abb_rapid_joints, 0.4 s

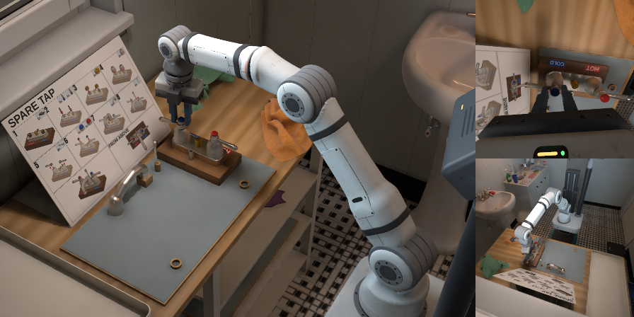R joints 8 39 63 0 78 68, 704 -92 131, 0 0 -100, -97 -24 0, 26. Torso joints 296. Base. Camera -123 968 1215, 39 -63 -67, -84 -54 1
MoveAbsJ [8.1,38.9,63.0,0.1,78.0,67.8], vmax, fine, tool0;
g_MoveTo 26.0;
Set_torso [295.6];
Set_base [0.0,0.0,0.0];

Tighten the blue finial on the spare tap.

MoveAbsJ [8.1,39.0,62.8,0.1,78.2,15.8], vmax, fine, tool0;
